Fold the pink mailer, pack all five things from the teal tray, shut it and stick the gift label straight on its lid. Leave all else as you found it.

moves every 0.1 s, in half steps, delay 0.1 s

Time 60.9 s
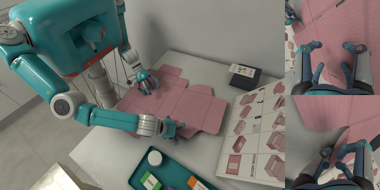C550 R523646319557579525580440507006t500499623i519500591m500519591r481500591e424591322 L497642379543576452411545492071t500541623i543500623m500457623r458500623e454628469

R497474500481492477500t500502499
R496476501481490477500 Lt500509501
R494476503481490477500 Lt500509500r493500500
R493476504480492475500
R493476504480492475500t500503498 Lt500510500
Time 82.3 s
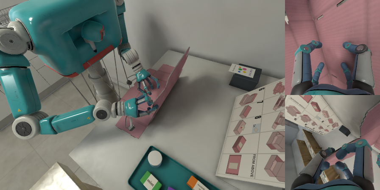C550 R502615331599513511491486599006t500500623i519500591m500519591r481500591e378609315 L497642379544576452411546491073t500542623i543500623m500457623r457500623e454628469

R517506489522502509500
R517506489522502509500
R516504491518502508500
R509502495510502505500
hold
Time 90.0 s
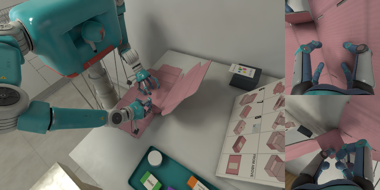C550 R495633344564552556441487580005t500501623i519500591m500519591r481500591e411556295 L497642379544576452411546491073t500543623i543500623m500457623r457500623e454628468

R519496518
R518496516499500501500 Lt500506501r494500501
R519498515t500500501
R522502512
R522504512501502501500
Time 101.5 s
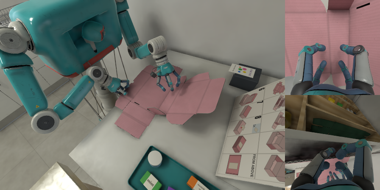C550 R462645381560580506566447553006t500500624i519500591m500519591r481500591e386613321 L522628370525586456403519482054t500534623i532500622m500467622r467500622e477618447

L456508524502490528500t500494498i491500498m500509498r508500498e495508515
L461516519507488526500t500485495i478500492m500522492r522500493e494504505
L464526517514488528500t500497501i496500501m500504501r503500501e496500498
L467532514517490528500t500499502i500500502m500500502r500500502e497498494
L471532516519490526500t500501503i503500504m500497504r498500504e502498496
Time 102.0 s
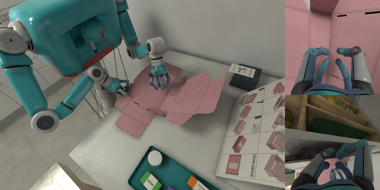C550 R462645381560580506566447553006t500500624i519500591m500519591r481500591e386613321 L510633375506593464404495471032t500524621i520500621m500480621r479500621e475619449

L468530516519490526500t500497501m500501501e508498500
L471528513516490523500t500496500e511498503
L483518508511494515500t500494498i491500497m500509497r509500497e506500503
Lt500488495i482500492m500517493r517500492
L497496500t500498499i497500499m500502499r503500499
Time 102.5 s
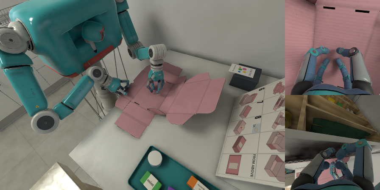C550 R462645381560580506566447553006t500500624i519500591m500519591r481500591e386613321 L503641378490597476409482463026t500521622i519500622m500481622r481500622e477619449

Lt500503502i506500503m500494503r495500503
Lt500506503i510500504m500490504r490500504
L500500500r494500502
L500504500
L501506501
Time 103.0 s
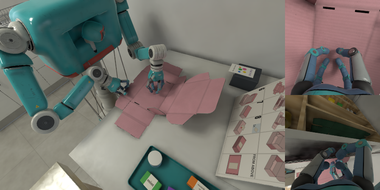C550 R462645381560580506566447553006t500500624i519500591m500519591r481500591e386613321 L503641378490597476409482463029t500521623i520500623m500479623r479500623e477619449

L501506501
L500508500
L499508501
L499508501
Rt500500499 L501508501
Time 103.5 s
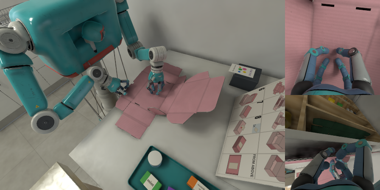C550 R462645381560580506566447553006t500500624i519500591m500519591r481500591e386613321 L504644378490597476409482463030t500521623i521500623m500479623r481500622e476619449

L501506501r496500502
hold
Lr495500503
Rt500502499 Lr494500503
L499504501
L499508501r493500503
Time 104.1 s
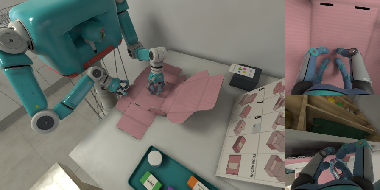C550 R462645381560580506566447553007t500499624i519500591m500519591r481500591e386613321 L504644378490597476409482463029t500521623i521500623m500479623r482500622e476619449

Rt500503499 L499514501
L500514503r492500504
L500514503m500499501r491500504
Rt500504498 L500516503
Rt500505497 L500516503m500499502r490500504
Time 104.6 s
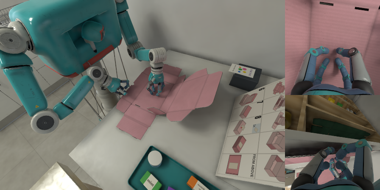C550 R462645381560580506566446553008t500498624i519500591m500519591r481500591e386613321 L504646378491597476409482463029t500521623i521500623m500479622r481500622e476619450

L500518503
Lm500498502r489500504
Rt500505497 L500518503
Rt500506497 Lr488500504
L499520501m500497502
Lm500496503r487500504
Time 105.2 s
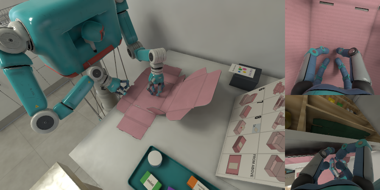C550 R462645381560580506566447553007t500499624i519500591m500519591r481500591e386613321 L504646378491597476409482463028t500521623i521500623m500480622r481500622e476620450

Lr487500505
Rt500506497 L500520503500500503500r486500505
Lm500495503
Lr485500505
Lm500494504
Rt500506496 Lr484500505
hold
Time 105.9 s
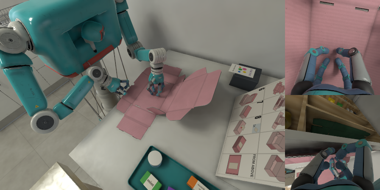C550 R462645381560580506566446553006t500500624i519500591m500519591r481500591e386613321 L504646378491597476409482463028t500521623i521500623m500480622r481500622e476620450

R507494499501496504500 Lm500493504r483500505
R513490499501494510500
R519488497502494511500 Lm500492504r482500505
R520488495502492511500
R517486492499488511500 Lm500491504
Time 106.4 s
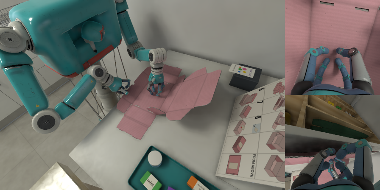C550 R463644381555583509567450555005t500501622i519500591m500519591r481500591e390612320 L504646378491597476409482463027t500521623i521500623m500481622r481500622e476620450

R515482492492486510500t500503498 Lr481500505
R513480491490484509500 Lm500490504
R512482492491482508500t500502499 Lr480500505
R512484492490484504500 L497520503
R512486492489486499500t500502500 Lm500489505r479500506
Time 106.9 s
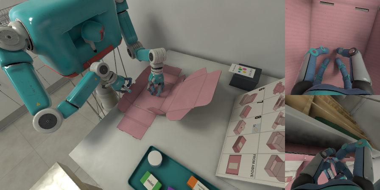C550 R466640380547588511562459567004t500502622i519500591m500519591r481500591e398606317 L504646378491597476409482463028t500521623i521500623m500481622r481500622e476620450

R512488492489488499500
R512488492489488499500t500502499 Lm500488505r478500506
R510488493487486498500t500501499
R510488493489486497500 Lm500487504r477500505
R513488494487490495500
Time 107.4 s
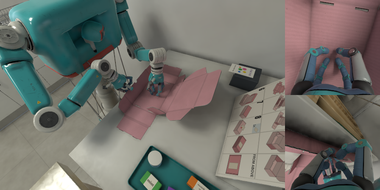C550 R468637378547588508551466579006t500500623i519500591m500519591r481500591e403601315 L504646378491597476409482463027t500521623i521500623m500481623r481500623e476620450

R515488492488492492500 Lm500486504r476500505
R515490492486492491500
R516490491488492490500 Lr475500505
R517492489489494491500 Lm500485504
R518492487493498493500 Lr474500505
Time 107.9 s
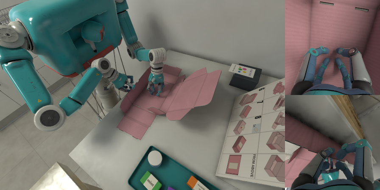C550 R471636377553585502543470585006t500500623i519500591m500519591r481500591e406599314 L504646378491597476409482463028t500521623i521500623m500481623r481500623e476620450

R519492488495500494500
R519492488496500496500 Lm500484505r473500505
R519494488
R520496487 Lm500483505r473500505
R520498487 Lr472500505
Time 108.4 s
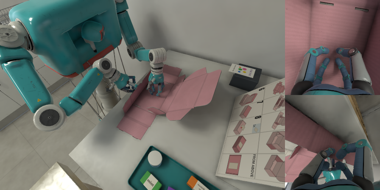C550 R475635375556583500542472586005t500501623i519500591m500519591r481500591e407598313 L504646378491597476409482463028t500521623i521500623m500480623r480500623e476620450

R519498488e509488495
R519500488t500499500 Lr472500505
R516502488 Lm500482505
R516502488t500498501 Lr471500505
R516502488
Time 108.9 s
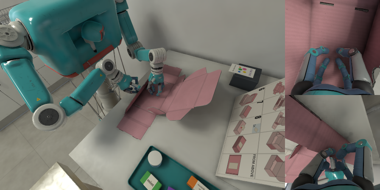C550 R479635372556583501541471586004t500502621i519500591m500519591r481500591e408596312 L504646378491597476409482463028t500521623i521500623m500480623r480500623e476620450

hold
Rt500497502 Lm500481505r471500505
Lr470500505
Rt500496503
hold
Lm500480504
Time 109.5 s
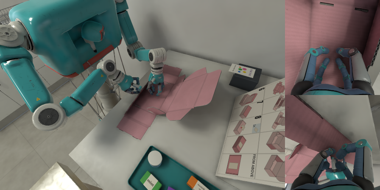C550 R480635372556583501541471586004t500502622i519500591m500519591r481500591e409595312 L504646378491597475409482463028t500521623i521500623m500480623r480500623e476620450

Rt500495503
hold
R502500496 Lr470500504
R492500494501506499500
R479498492504508499500t500495502
R472496493504510499500t500495502 Lm500481505r470500505
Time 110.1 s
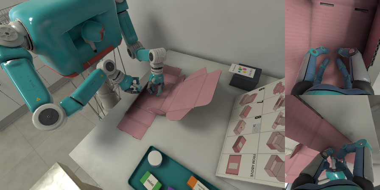C550 R478635372557582500543470585005t500501623i519500591m500519591r481500591e406596312 L504646378491597475409482463030t500521623i521500623m500478623r478500623e476619450

R471496494506510497500t500495502
R472500493506510497500 Lm500482505
R472504490506510497500 Lr471500505
R472504490507510496500t500498501
R472506490507510496500 L500522506r472500505
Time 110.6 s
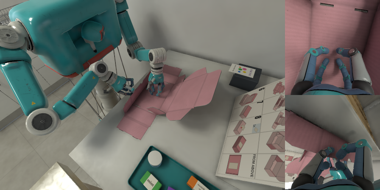C550 R471635370559581500549465580008t500498624i519500591m500519591r481500591e400599311 L504646378491597475409482463030t500521623i521500623m500478623r478500623e476619450

R471508483509514495500t500499500 Lm500483504
R468510477510518493500t500501500 Lm500483504
R467510473512518492500 L498522507
R469512475512518492500t500502499 Lr473500504
R473512476510518493500t500502499 Lm500484504
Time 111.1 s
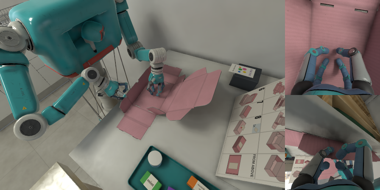C550 R461638364564577498558454567008t500498625i519500591m500519591r481500591e381603309 L504645377491597475409482463031t500521623i521500623m500478624r477500623e476619449

R477510478510516493500t500502499 Lr474500504
R478508476510516493500 Lr474500505
R478508476510516493500 Lm500485504
R478508476509516495500 Lr475500505
R481506479509514495500
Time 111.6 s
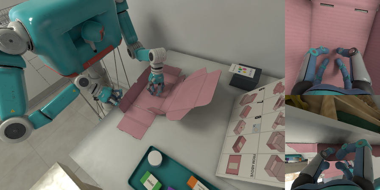C550 R455641358568573495564444553006t500500623i519500591m500519591r481500591e367604309 L504645378491597475409482463031t500521623i521500623m500477624r477500624e476619450

R489502488506510495500
R496500496501504499500
Lm500486503r476500504
hold
hold
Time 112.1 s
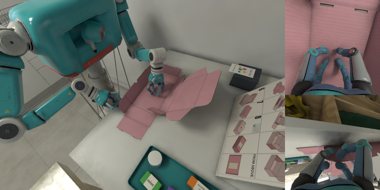C550 R453642356569572493566441547006t500500623i519500591m500519591r481500591e363604309 L504646377491597475409482463031t500521623i521500623m500477623r477500623e476619450

Lm500487503
R503498500 Lm500487504r477500505
R506498500
Lm500488504
hold
Lr478500505
hold
R501498499496494498500 Lm500489503
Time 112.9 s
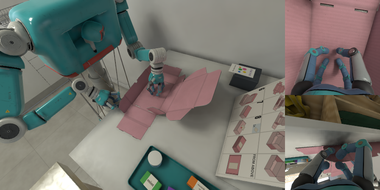C550 R453642356569572493565441547006t500500623i519500591m500519591r481500591e364604309 L504645378491597475409482463031t500521623i521500623m500478624r477500624e476619450

R501498499490486495500
R503498497483478494500e499480482 Lr479500504
R503498497482476492500e502476479
R503498497483476494500e499478482 Lm500490503
R503498497483478494500e498482486 Lr480500505
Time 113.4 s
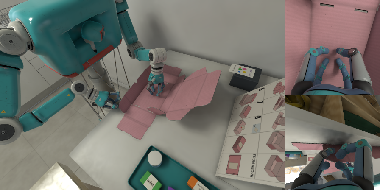C550 R453642355574567497554445564006t500500623i519500591m500519591r481500591e364600306 L504645378491597475409482463031t500521623i521500623m500478624r477500624e476619450

R504496496482478492500
R503498497483476494500
R503498494483476494500
R502498496483476494500 Lm500491502
R503498497482476492500 Lr481500504
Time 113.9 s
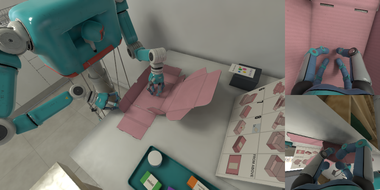C550 R454642354578562504532455583006t500500623i519500591m500519591r481500591e363594301 L504645378491597475409482463031t500521623i521500623m500478624r478500624e476619450

R506498497482478492500
R504498496483478494500
R503498497483476494500 Lm500492503
R506494495487478495500 Lr482500505
R509490492494482500500 Lm500493503
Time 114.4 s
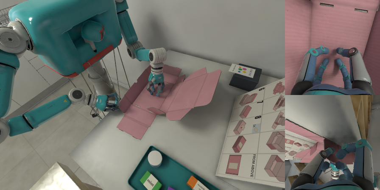C550 R455642354581558511512467594006t500500623i519500591m500519591r481500591e364590299 L504646378491597476409482463031t500521623i521500623m500477623r478500623e476619450

R513488491500486506500
R516488491501486507500
R517488489500486506500
R516488488501486504500 Lm500494502
R517488489503486506500 Lr483500504
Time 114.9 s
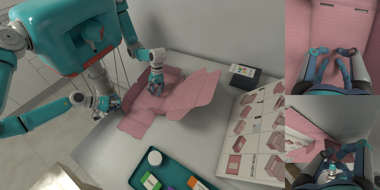C550 R458639352576561521500468595005t500500623i519500591m500519591r481500591e369581294 L504646378491597475409482463031t500521623i521500623m500477623r478500623e476619450

R520488492502484509500 Lr483500504
R523488495501482510500 Lr483500505
R524488494500482508500t500499500 Lm500495503
R523488495501482507500 Lr484500505
R521488500501484504500
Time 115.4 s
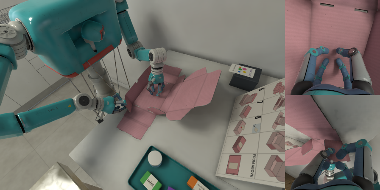C550 R463637350567566533487466593005t500501623i519500591m500519591r481500591e380569289 L504646378491597475409482463031t500521623i521500623m500477623r478500623e476619450

R522488504501484504500
R521488505501484504500 Lm500495502
R521488505500486503500 Lm500496502
R518490508499486501500 Lr485500504
R516490512500486503500
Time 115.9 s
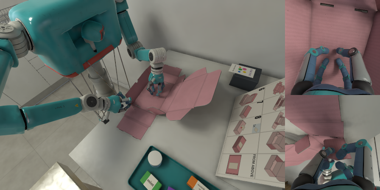C550 R468635351560568543475465590006t500499623i519500591m500519591r481500591e392557289 L504645378491597475409482463031t500521623i521500623m500478624r478500624e476619450

R518490514500486503500
R518490514500488503500t500501500
R515490516500492503500 Lm500497501
R513492518500494506500
R512494519500494506500 Lr486500504
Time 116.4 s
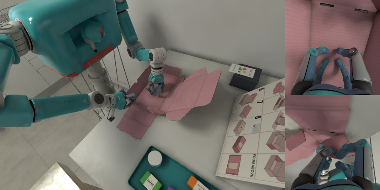C550 R473633356553569549466464587006t500500623i519500591m500519591r481500591e405548292 L504646378491597476409482463031t500521623i521500623m500478623r478500623e476619450

R512494522
R509496519499498501500
R506498519 Lm500498501
R506498519500498500500t500501499
R503500521
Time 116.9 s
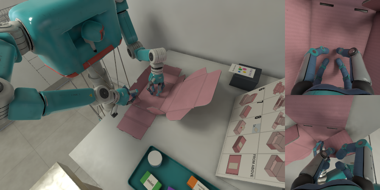C550 R475632361550570550464464586006t500500623i519500591m500519591r481500591e410548294 L504646378491597476409482463030t500521623i521500623m500478623r478500623e476619450

R502500523
R502500520
Lm500498502
Lr486500504
Lm500499502
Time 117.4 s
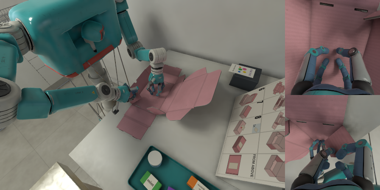C550 R475633365550570550464464586006t500500623i519500591m500519591r481500591e411550295 L504646378491597476409482463030t500521623i521500623m500478623r478500623e476619450

hold
R499498493
R498498480
R497496470500502500500
R497496467501502501500t500500501
R493498469501504501500 Lr487500504
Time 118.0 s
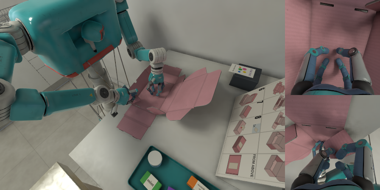C550 R474632360551570550465464586005t500501623i519500591m500519591r481500591e409548294 L504646378491597476409482463030t500521623i521500623m500478623r478500623e476619450

R486502470500508497500t500499501
R480506472499512496500
R476506471499514496500
R479506471502512496500 Lm500499501
R479506471502512496500
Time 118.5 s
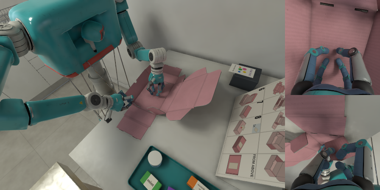C550 R469634351558568545473465589006t500500624i519500591m500519591r481500591e395553289 L504646378491597476409482463030t500521623i521500623m500478623r478500623e476619450

R480504475503516500500t500500499
R480502481510520508500
R482498484515524513500
R482496484515526516500
R482496484515524516500
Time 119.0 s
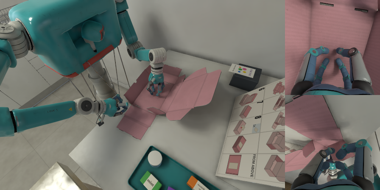C550 R464635346561569540491457590006t500500623i519500591m500519591r481500591e387556288 L504646378491597476409482463030t500521623i521500623m500478623r478500623e476619450

R482496484515524516500 Lm500499501
R481498485516524518500
R481496485516524518500
R488496487512520513500
R495498494 Lr487500505
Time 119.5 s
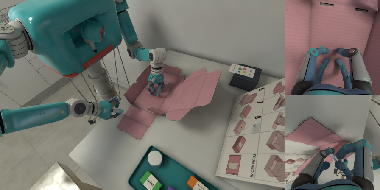C550 R458635341558573536518445581006t500500623i519500591m500519591r481500591e381554287 L504646378491597476409482463029t500521623i521500623m500479623r479500623e476619450

hold
hold
Lr487500505
R499498496503506500500 L500508503
R493498490507516505500 L504488502
R488500484511522506500 L507468499500498500500
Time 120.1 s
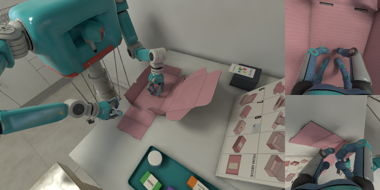C550 R458635340559573535524443579006t500500623i519500591m500519591r481500591e379554287 L504645378490597476409482463029t500521623i521500623m500479624r478500624e476619450

R484500482512524508500 L509454498m500500499
R482500484512526508500 L517452492497498497500m500501499r506500497
R485502484511526506500 L529458487496498493500r511500496
R485502484511524506500 L537464485496498490500r511500496
R487500485512524508500 L539466483495498488500
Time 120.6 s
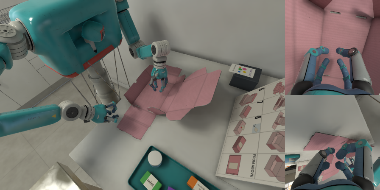C550 R453636335562573529546437562006t500500623i519500591m500519591r481500591e369558287 L511634375495596474409485461029t500521623i521500623m500479623r476500624e481615445

R487502485512526508500 L540464482495498488500
R485502484511526506500 L545460481495496488500
R485502484511524506500 L545460481495496488500
R485502484511524506500 L542464483495498488500
R485500484511526506500 L539466483495498488500
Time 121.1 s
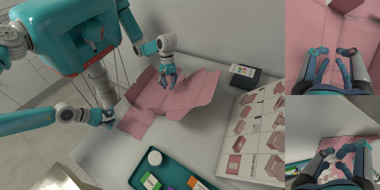C550 R450637330563575522563435542006t500500623i519500591m500519591r481500591e362561288 L523625370506595470409493460029t500521623i521500623m500479623r478500624e489609441

R485500484512526508500 L540466482495496488500
R487504485511524506500 L539466483496496490500
R488508487511522506500 L539466483496498490500
R491522490510518505500 L538480482496498493500
R495544494 L535504482
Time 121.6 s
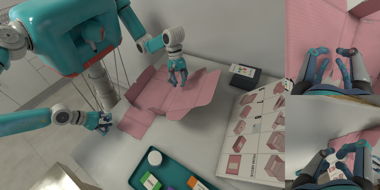C550 R447640326562576517574435520006t500500623i519500591m500519591r481500591e357563290 L534618365515593467410499457029t500521623i521500623m500479623r479500624e495603437

R499544499 L526512487499500499500
R501522501 L513506494
R500502503
hold
hold
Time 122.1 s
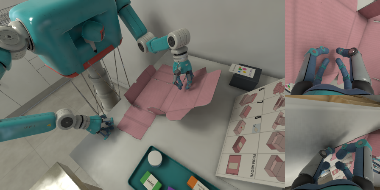C550 R447647326562576517574435519006t500500623i519500591m500519591r481500591e357568291 L538620363515593466410499457029t500521623i521500623m500479623r479500624e496602436

hold
hold
R497496500
hold
hold
R499496501
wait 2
L501498499
L504500496
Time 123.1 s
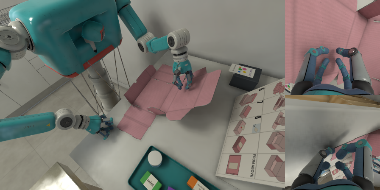C550 R446646326562576517574435519006t500500623i519500591m500519591r481500591e357568291 L537620363515593466410499457029t500521623i521500623m500479623r479500624e496602437

L506500495499502499500
L506500495
L504500496
L503500497
L503502497
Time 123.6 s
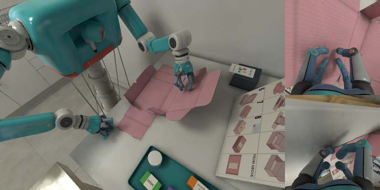C550 R446646326562576517574435519006t500500623i519500591m500519591r481500591e357568291 L539621361516593465409500458029t500521623i521500623m500479623r479500624e497601436

L506502497
L506504497
L506504497
L506504497
L506502497
